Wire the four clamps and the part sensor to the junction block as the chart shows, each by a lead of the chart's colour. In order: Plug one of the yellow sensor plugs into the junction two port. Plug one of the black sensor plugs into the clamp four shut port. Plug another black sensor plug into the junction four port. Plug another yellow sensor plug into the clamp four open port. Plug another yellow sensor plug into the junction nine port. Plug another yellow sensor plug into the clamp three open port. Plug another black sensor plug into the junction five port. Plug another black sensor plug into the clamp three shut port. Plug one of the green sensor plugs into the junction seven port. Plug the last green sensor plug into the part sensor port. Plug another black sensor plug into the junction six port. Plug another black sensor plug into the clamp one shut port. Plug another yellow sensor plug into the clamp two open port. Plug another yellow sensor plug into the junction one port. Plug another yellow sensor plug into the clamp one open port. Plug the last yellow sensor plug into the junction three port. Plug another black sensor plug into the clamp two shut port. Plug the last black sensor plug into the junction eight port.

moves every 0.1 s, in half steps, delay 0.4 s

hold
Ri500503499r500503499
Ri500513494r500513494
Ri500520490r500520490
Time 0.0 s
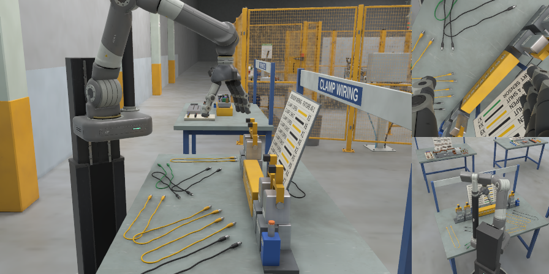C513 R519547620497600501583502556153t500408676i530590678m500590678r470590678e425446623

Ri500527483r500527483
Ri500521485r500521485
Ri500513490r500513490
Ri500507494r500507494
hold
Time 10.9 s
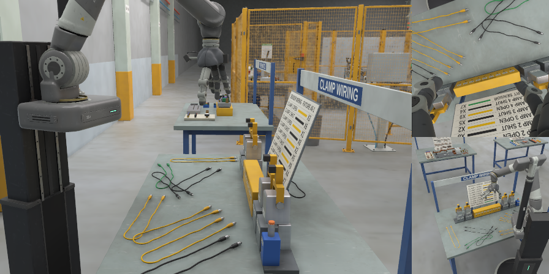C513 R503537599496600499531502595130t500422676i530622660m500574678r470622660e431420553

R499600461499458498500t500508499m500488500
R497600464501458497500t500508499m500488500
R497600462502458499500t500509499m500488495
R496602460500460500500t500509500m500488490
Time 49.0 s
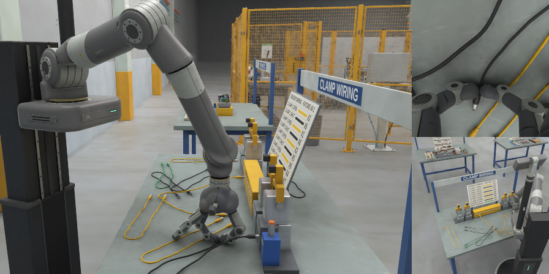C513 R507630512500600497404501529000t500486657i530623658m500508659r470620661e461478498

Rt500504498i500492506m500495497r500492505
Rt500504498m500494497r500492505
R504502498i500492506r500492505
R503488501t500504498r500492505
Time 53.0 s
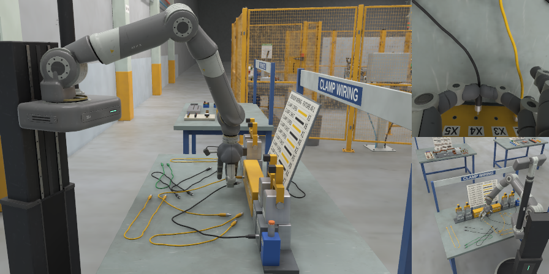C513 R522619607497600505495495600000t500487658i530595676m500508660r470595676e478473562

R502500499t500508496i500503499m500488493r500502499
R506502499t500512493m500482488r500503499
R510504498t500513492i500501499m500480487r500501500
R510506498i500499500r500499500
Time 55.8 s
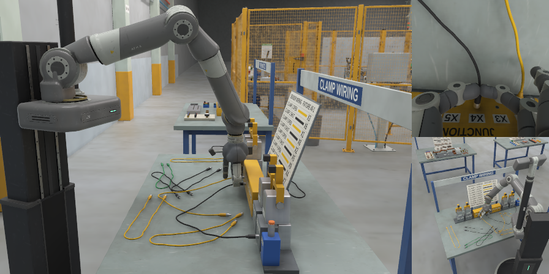C513 R528618607500600506495494600000t500488659i530595676m500508661r470595676e479475562

R509494500
R506496499
R502496499
hold
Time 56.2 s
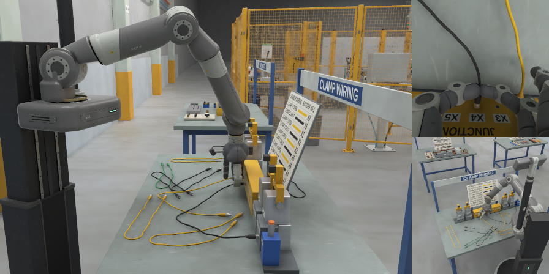C513 R528618607500600506495494600000t500488659i530595676m500508661r470595676e479475562

hold
hold
hold
hold
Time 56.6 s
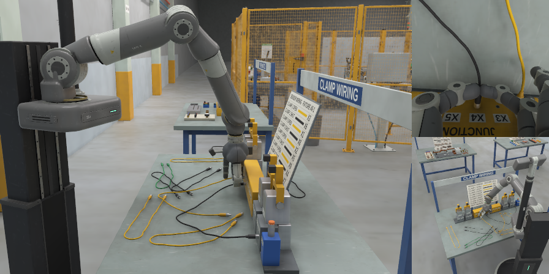C513 R528618607500600506495494600000t500488659i530595676m500508661r470595676e479474562

hold
hold
hold
hold
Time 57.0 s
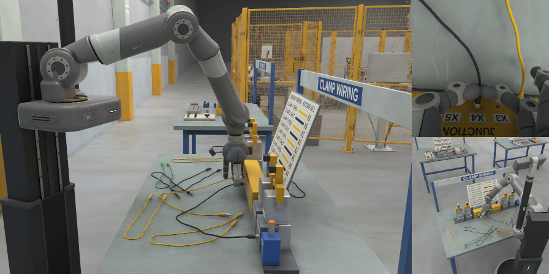C513 R528618607500600506495494600000t500488659i530595676m500508661r470595676e479474562

hold
hold
R500500500500500500500
hold
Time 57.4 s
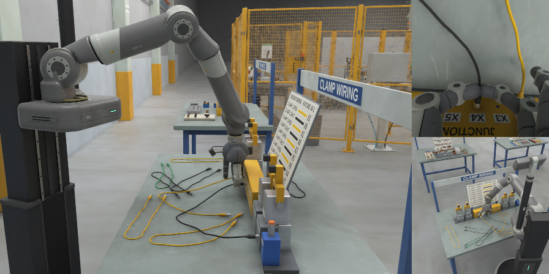C513 R528618607500600506495494600000t500488659i530595676m500508661r470595676e479474562

hold
hold
Ri500501500r500501500
Rt500508494i500510495m500487491r500510495
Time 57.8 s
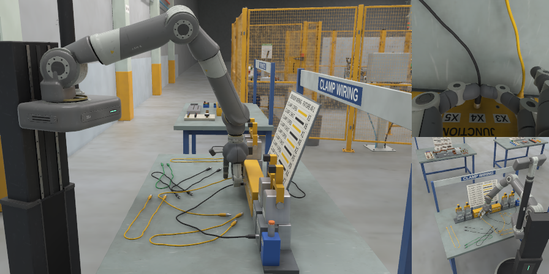C513 R528619607500600506495494600000t500488659i530595676m500508661r470595676e479475562

Rt500499498i500520488m500500497r500519489
Rt500494499i500520487m500508499r500526482
Rt500494500i500516489m500509500r500519486
Rt500494500i500512491m500508501r500511491
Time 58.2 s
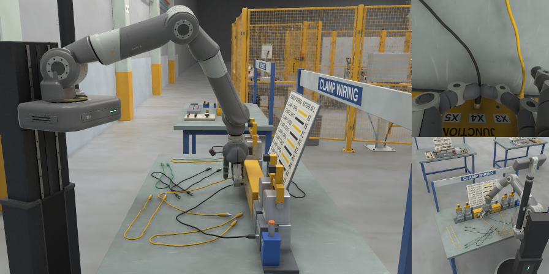C513 R528619607500600506495494600000t500487659i530598675m500508661r470598675e479475562

Rt500498500i500508494m500503501
hold
Rm500499500r500501499
R500496500
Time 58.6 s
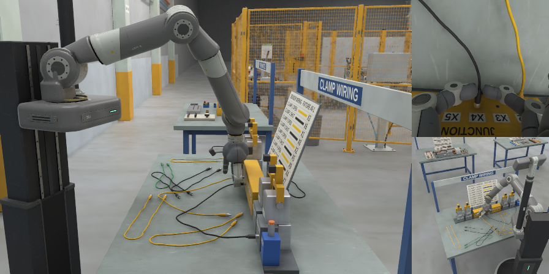C513 R528618607500600506495494600011t500482658i530621660m500516660r470623658e479475562

R503496501499500498500i500502498
hold
R497494497
R489476490
R482462479
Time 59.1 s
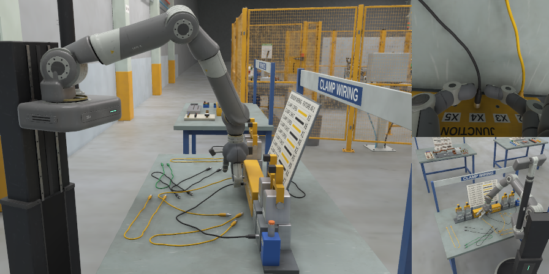C513 R528618607501600506495494600012t500481658i530623658m500516660r470624657e479474563

R484464463500496500500
R488476442498488501500t500496500m500504500
R492488416499480503500
R493496398497474503500m500504500
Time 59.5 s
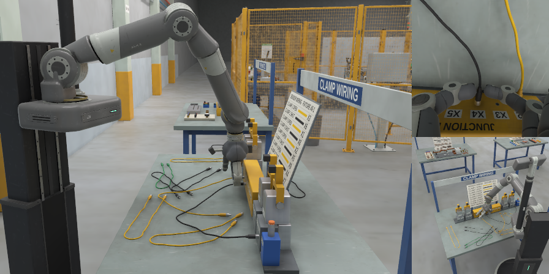C513 R527614606501600505494495600012t500481658i530623659m500516660r470624657e477469561

R494500391494468502500
R498500394494466502500
R498500396494466502500
R498502394494466501500
